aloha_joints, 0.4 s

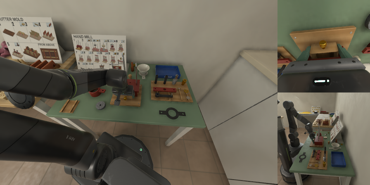R joints 71 8 116 2 38 -7, 120 -350 43, 13 -28 -95, 91 41 0, 90. Torso joints 239. Base. Head -61 50. Camera -134 -68 525, 31 -56 -77, -88 -48 0
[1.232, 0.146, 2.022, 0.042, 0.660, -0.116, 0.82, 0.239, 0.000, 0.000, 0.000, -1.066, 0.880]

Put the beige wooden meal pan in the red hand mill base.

[1.231, 0.155, 2.017, 0.045, 0.655, -0.120, 0.51, 0.239, 0.000, 0.000, 0.000, -1.066, 0.880]
